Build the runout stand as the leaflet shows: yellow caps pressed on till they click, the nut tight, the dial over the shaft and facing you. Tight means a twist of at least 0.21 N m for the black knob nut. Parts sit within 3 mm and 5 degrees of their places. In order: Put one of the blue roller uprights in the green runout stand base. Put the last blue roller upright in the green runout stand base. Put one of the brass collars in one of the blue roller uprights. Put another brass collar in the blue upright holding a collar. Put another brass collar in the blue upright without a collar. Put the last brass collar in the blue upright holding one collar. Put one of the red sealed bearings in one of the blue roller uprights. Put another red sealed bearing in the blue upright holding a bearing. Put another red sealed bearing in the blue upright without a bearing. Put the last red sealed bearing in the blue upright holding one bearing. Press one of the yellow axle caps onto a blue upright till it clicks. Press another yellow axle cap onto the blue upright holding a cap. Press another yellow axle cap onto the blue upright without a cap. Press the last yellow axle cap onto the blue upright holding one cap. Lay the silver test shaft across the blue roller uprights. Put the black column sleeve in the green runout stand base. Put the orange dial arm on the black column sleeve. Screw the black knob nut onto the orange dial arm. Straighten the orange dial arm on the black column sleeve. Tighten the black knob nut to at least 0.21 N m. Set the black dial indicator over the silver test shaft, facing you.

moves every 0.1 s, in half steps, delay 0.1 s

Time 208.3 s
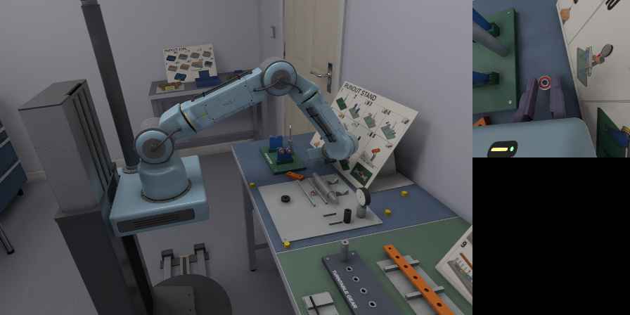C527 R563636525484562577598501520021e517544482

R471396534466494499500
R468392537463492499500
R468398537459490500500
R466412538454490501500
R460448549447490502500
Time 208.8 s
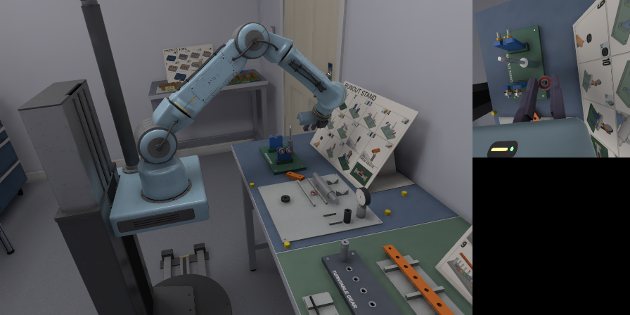C527 R555610534479585549596509525021e498522499

R456478560442486501500e442500602
R450494562436484504500e448522610
R446500557434484505500
R445508556433484506500
R446518554435486506500
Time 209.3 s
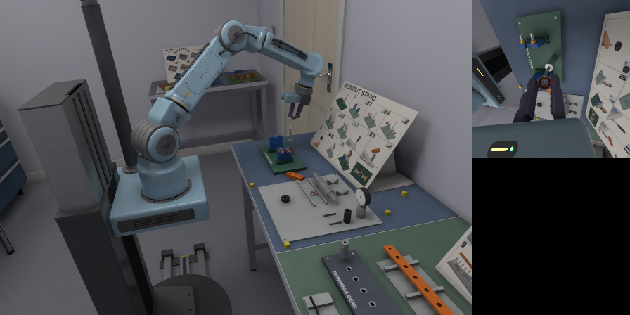C527 R541607550473596492592528528021e485527526

R451542553438486507500
R454568551442486508500
R461590547448488509500
R466594538455490508500
R474578519467494507500
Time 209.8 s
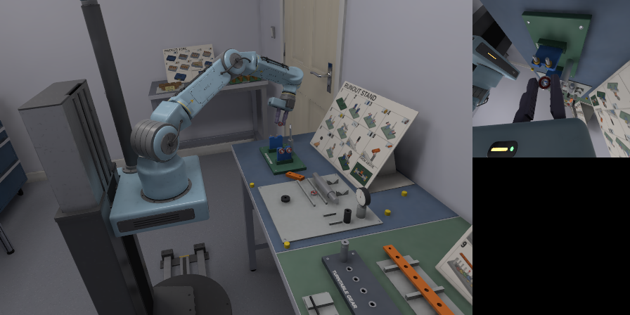C527 R530624562470577444586547519021e482557546

R482552500480496504500
R493526488490498500500
R497510487
R499502493
R500498497
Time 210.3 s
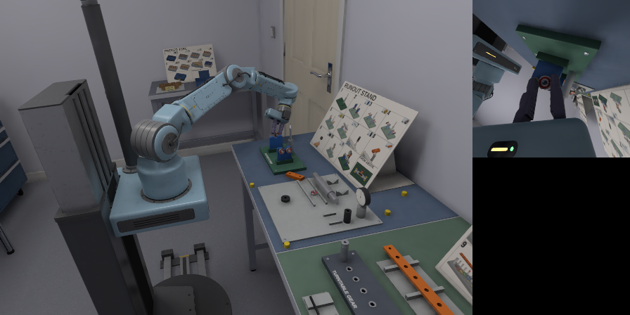C527 R527631561471571436585550516021e482564549

hold
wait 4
R499498498501500502500
R497496497504500502500
R498494494506498501500
R500498490
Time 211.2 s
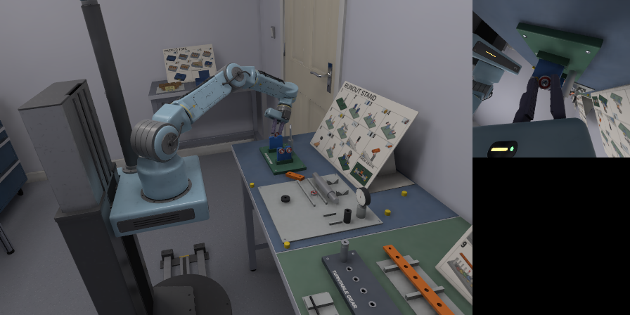C527 R527631560470572437585550517021e481562548

R501498489
R504500489
R504500489
R503500485
R503498485
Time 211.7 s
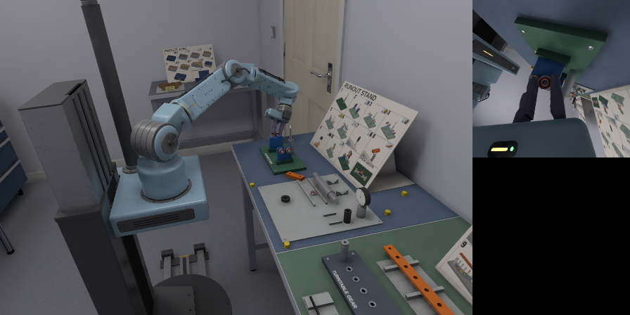C527 R528631557471573438585550518021e481559548

R501498489
R502498490
R504498489
hold
R502498499
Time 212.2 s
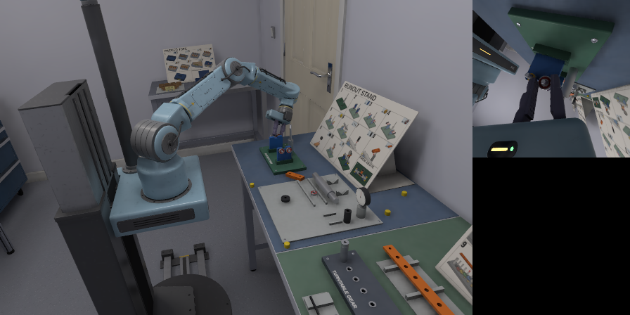C527 R528631555471573438585550518021e481558547

R501498502498500501500
hold
hold
R500500500500500500500
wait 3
R500500500500500500515
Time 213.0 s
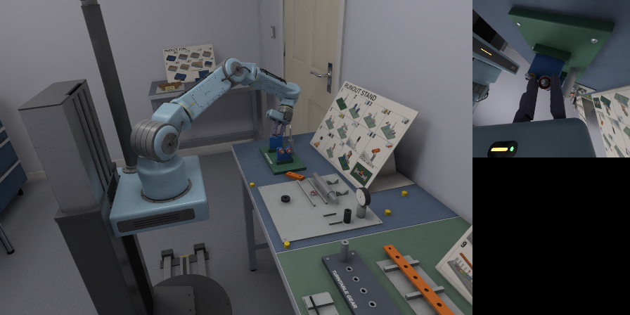C527 R528631555470573438585550517021e481558547

R500500500500500500506
hold
R498500501
hold
hold
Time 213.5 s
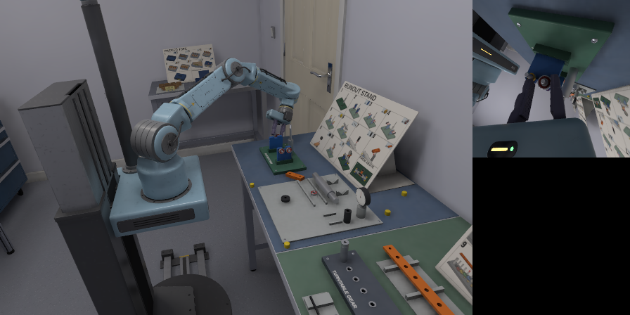C527 R528631555470573438585550517027e481558547

R501502502
R504500502
R506492501
R507476499500498500500
R509460495501498502500
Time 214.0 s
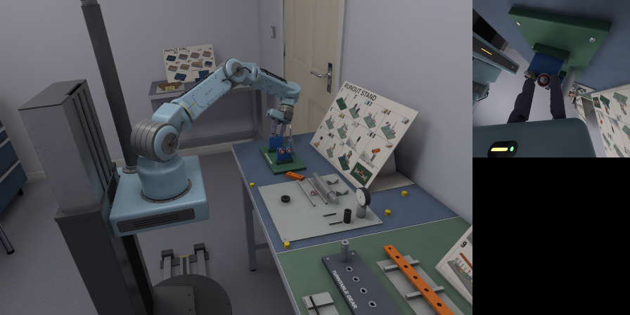C527 R529628555470573438585550518027e482558547

R500440482504498505500
R491424464508494509500
R489426442514488517500
R493444425520484525500
R506468407528478534500
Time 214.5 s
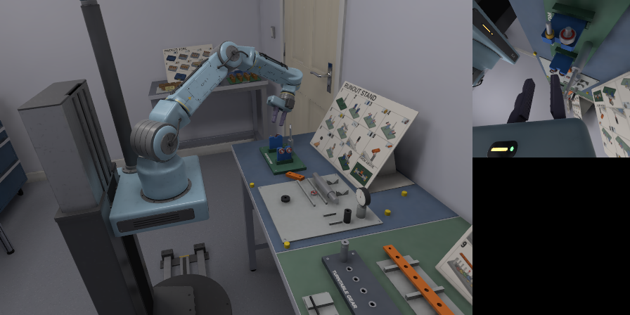C527 R528612544466575443576557530027e480538538

R516484394536470541500
R525494389540468542500
R526496386543466543500
R526498386543466540500
R526498383544468539500
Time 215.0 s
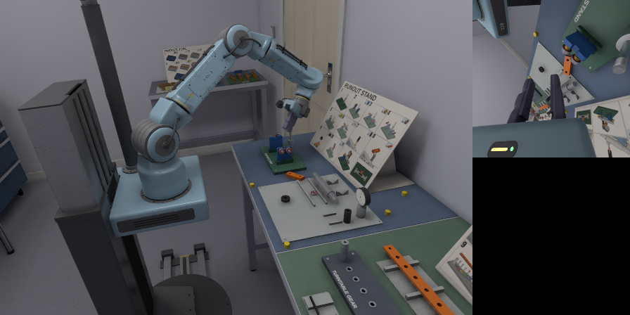C527 R534609514451577460537560571027e493526515

R528506386548468536500
R530520398547468532500
R533542411544470529500
R535562422542474525500
R537578428542476523500
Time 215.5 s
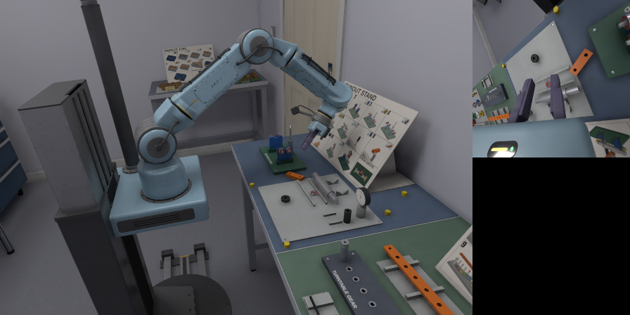C527 R542618487437574477499529596027e508532492

R537584431541476521500
R530578442534480516500
R519564456526486510500
R505542475515492506500
R499526486
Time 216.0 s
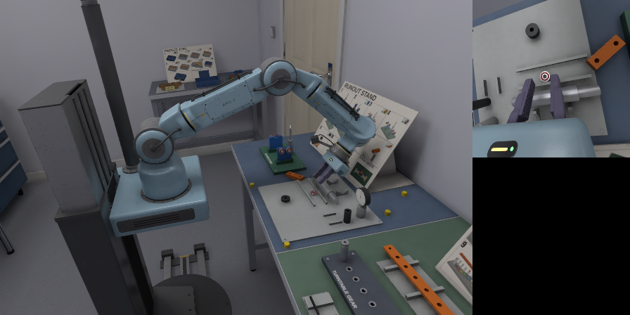C527 R548636473430570487482501598027e520549478

R496512495
hold
R500500500
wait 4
R499506498
R496512498
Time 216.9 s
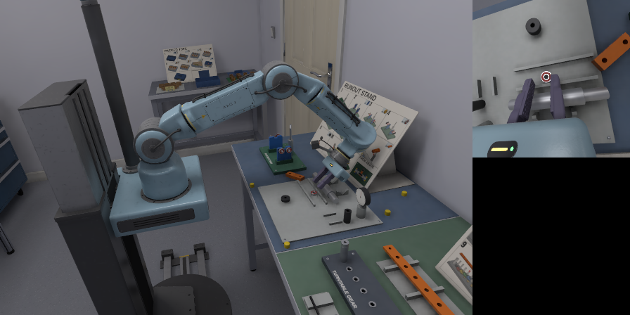C527 R548637473430571486481501598027e520550477

R490520498
R486524496502500499500
R489526496
R495522497
R496514498
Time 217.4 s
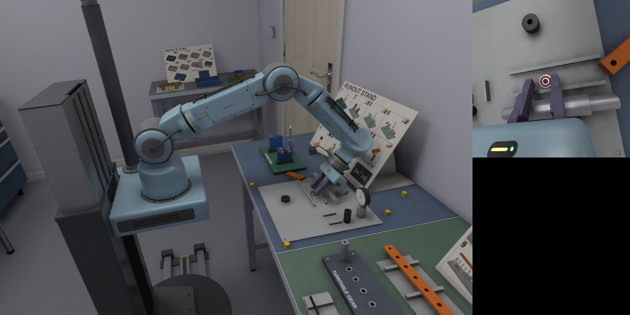C527 R546643472431571487481500598027e521552477

R496508498
hold
hold
R501500502500500500490
R501500502500500500483
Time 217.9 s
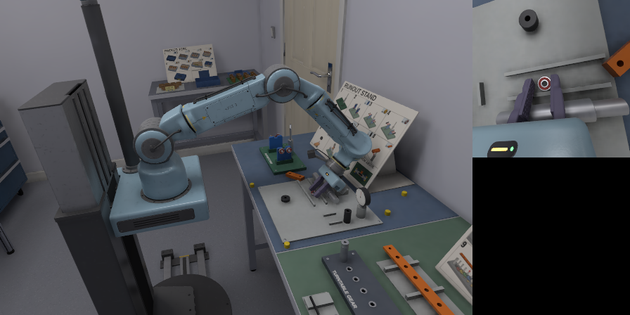C527 R545645472431571487481500598027e521552477

hold
hold
hold
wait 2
R498498501
R497498503
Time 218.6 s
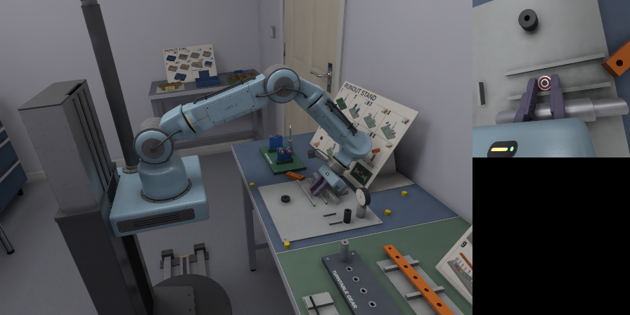C527 R545645472431571487481500598021e521552477

R494496505
R491498508
R490498510
R492494509
R494490508
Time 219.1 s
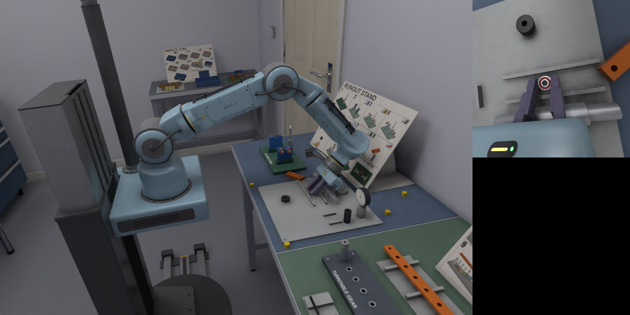C527 R543644474431571487481500598021e520550478

R495486507
R495482507
R493474511496502501500
R490464519490504498500
R481444536478506492500
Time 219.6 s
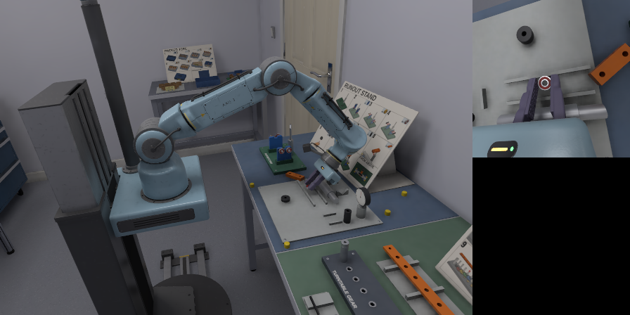C527 R541639476431571486483502598021e518545480

R472424551467510488500
R465410562461514488500
R465406565459516485500
R466418572456516481500
R465434583455516480500
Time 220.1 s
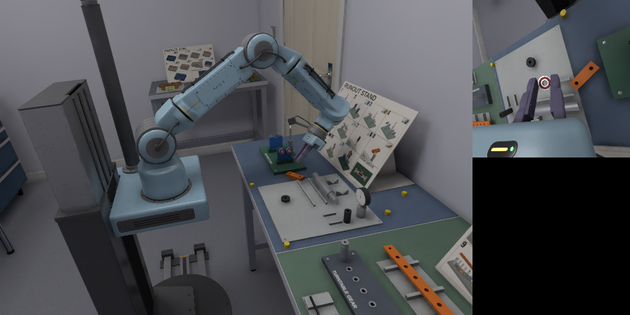C527 R532615493439572468499539592021e502526498

R465462596451518478500
R465482606447520473500
R467494615447520471500
R470496618448520465500
R471496617450518464500
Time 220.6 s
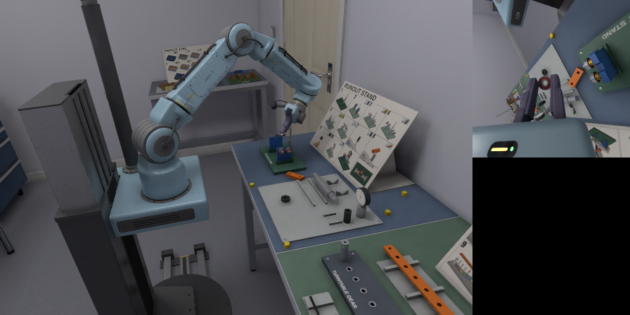C527 R524609519448567448525571566021e488529524

R471494617450518464500
R470496612451516462500
R472506605456514461500
R482532595463512468500
R496560581473508476500
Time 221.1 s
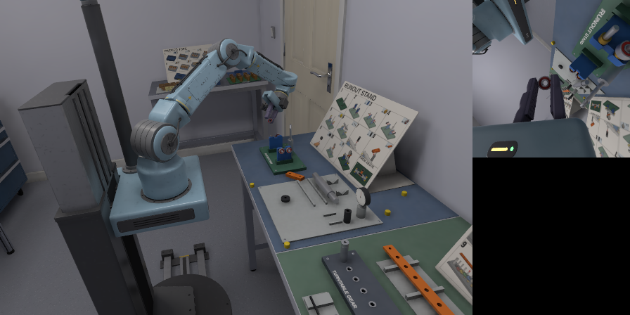C527 R517609549460555427560576525021e477548546

R510582559482504484500
R518590544490504490500
R518574519496502495500
R512550495499500498500
R505524488
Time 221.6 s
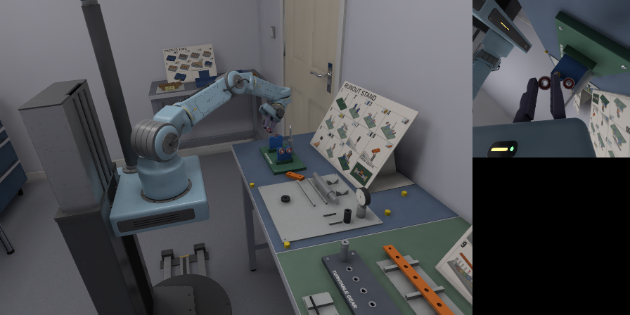C527 R519629561464550421569571513021e481573551

R505512488502500499500
R502506490
R501502494500500500500
R502500499
hold
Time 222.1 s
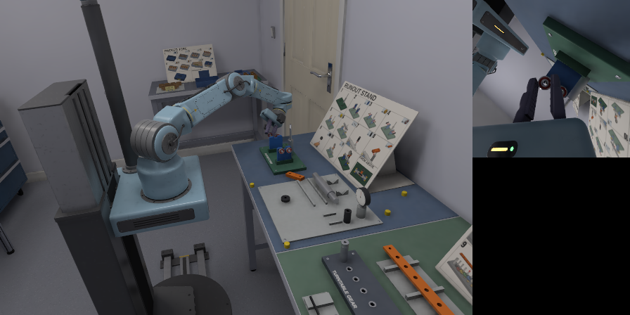C527 R519631559464550421569571513021e481572551

hold
hold
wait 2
R502500499504500502500
R502500496506500501500
R504498492
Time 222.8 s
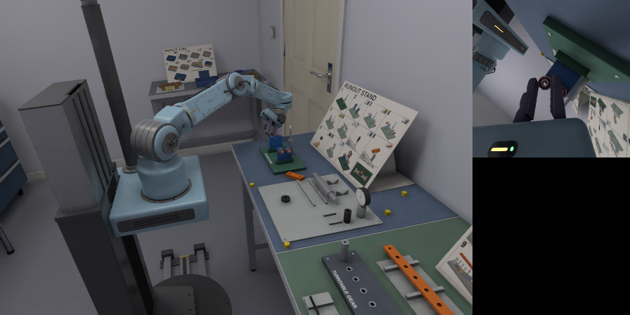C527 R520631559464552422569571515021e482571550

R502500490
R501502489
R501500489
R504500489
R505500491
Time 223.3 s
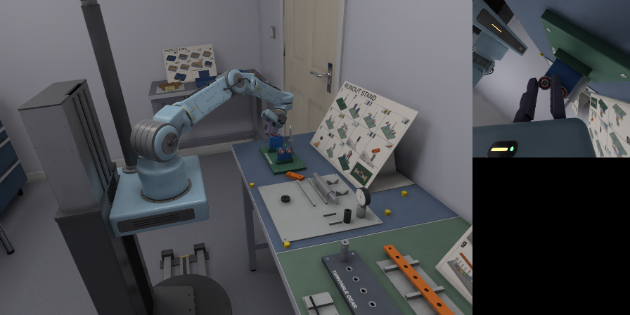C527 R520631556464552423569571515021e482569550

R505500491
R504500489
R504500489
R504500489
R502500490
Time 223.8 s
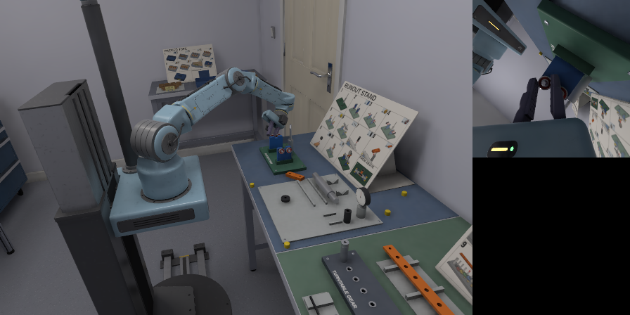C527 R521631553464552423569571515021e482567549

hold
R500502497
R500502500
hold
hold
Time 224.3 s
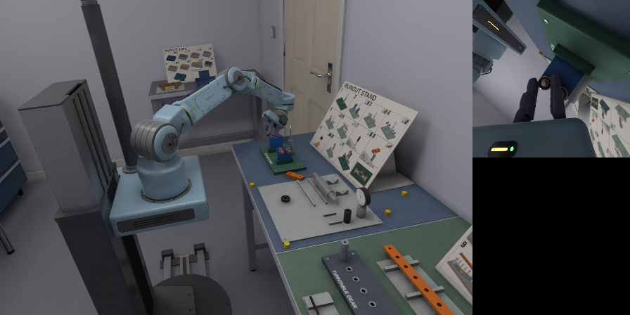C527 R521631553464552423569571515021e482567549

R500502497501500502514
R500502497501500502506
R500502500500500500500
hold
hold
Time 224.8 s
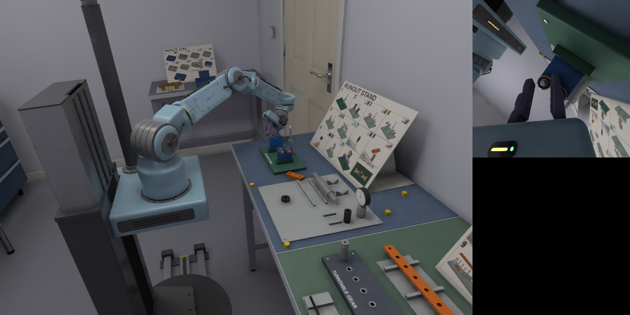C527 R521631553464552423569571515027e482567549

R500502500
R501502502
R499502506
R499500511
R495490519501500502500
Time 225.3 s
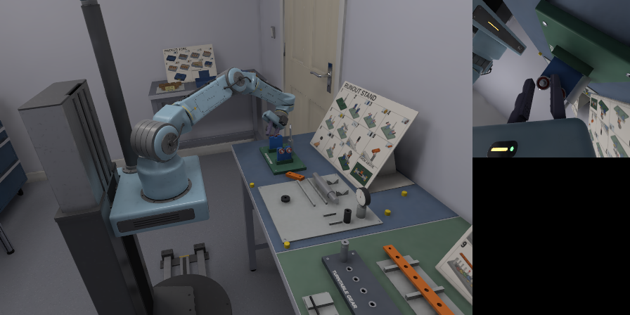C527 R521632554463552423569571515027e482568549

R495476525505498506500
R491444518512496511500
R490420500520494518494
R486424470530492527500
R483452444535488533500
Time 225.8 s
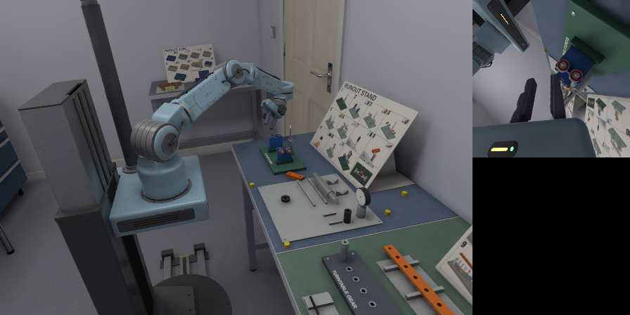C527 R518617555460558429558576529021e481554546

R478474422540486537500
R471492410545484536500
R469500399549482538500
R465504391554480538500
R464502390556478537500
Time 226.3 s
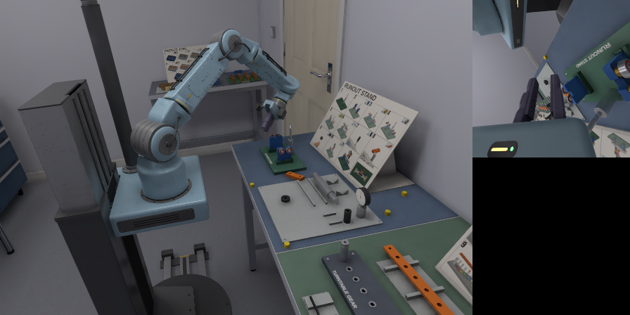C527 R511615531447568449524569569021e483527526

R460498388559478534500
R461506395559478531500
R467522400557478528500
R474548408552478525500e541498427
R481574420548482520500
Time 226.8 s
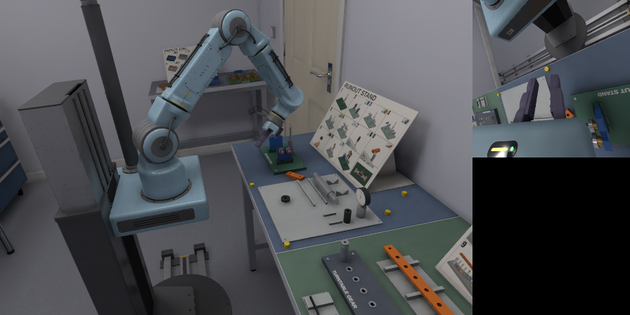C527 R501620503435572475492526596021e491515501

R483584439540486514500
R485574456529490510500
R484556474518492506500
R490534488510496502500
R493516495
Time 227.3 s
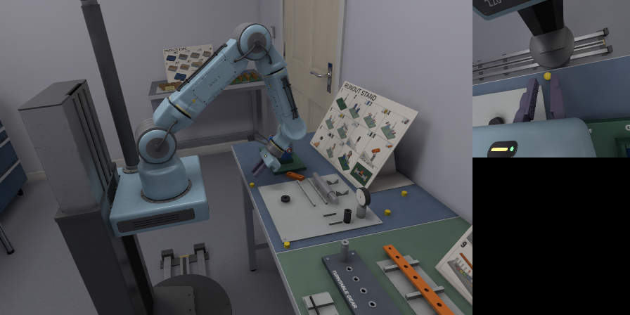C527 R497637492430570487481500598021e503525492

hold
hold
hold
R500500500
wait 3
R500506500
R497512500
